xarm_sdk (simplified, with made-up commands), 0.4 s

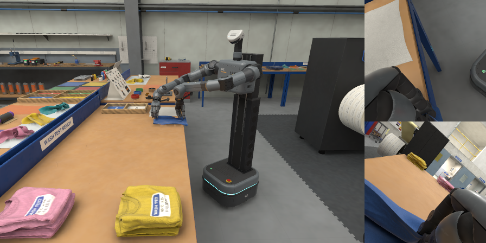R 671 -203 37, 25 32 -91, 56 72 41, 0, tips 14 45 123, 24 52 125, 6 52 126, -13 48 121. L 498 -82 36, -2 43 -90, 25 88 41, 0, tips 16 -42 124, 24 -52 126, 6 -52 126, -13 -47 120. Base. Camera 1422 1278 606, -52 -78 -35, -83 55 1
right.set_servo_cartesian([670.7, -202.7, 36.6, 156.0, 0.0, 141.9])
right.set_gripper_position(0)
right.move_thumb(14.4, 45.0, 123.3)
right.move_index(23.9, 51.7, 125.3)
right.move_middle(5.6, 51.8, 126.3)
right.move_ring(-12.6, 47.8, 121.1)
left.set_servo_cartesian([498.5, -82.1, 36.4, 155.7, -6.9, 167.4])
left.set_gripper_position(0)
left.move_thumb(15.9, -41.8, 123.6)
left.move_index(23.9, -52.4, 125.5)
left.move_middle(5.6, -51.7, 125.9)
left.move_ring(-12.5, -46.7, 120.4)
base.move(0.0, 0.0, 0.0)

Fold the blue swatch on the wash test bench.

right.set_servo_cartesian([671.0, -202.9, 36.6, 156.0, -0.1, 141.8])
right.set_gripper_position(327)
right.move_thumb(17.4, 17.6, 123.3)
right.move_index(26.1, 74.6, 124.9)
right.move_middle(5.6, 74.2, 124.0)
right.move_ring(-15.7, 78.0, 121.5)
left.set_servo_cartesian([498.0, -81.9, 36.1, 155.7, -7.0, 167.5])
left.set_gripper_position(367)
left.move_thumb(17.0, -15.6, 123.2)
left.move_index(26.1, -75.7, 124.5)
left.move_middle(5.6, -76.3, 124.3)
left.move_ring(-14.7, -72.9, 121.3)
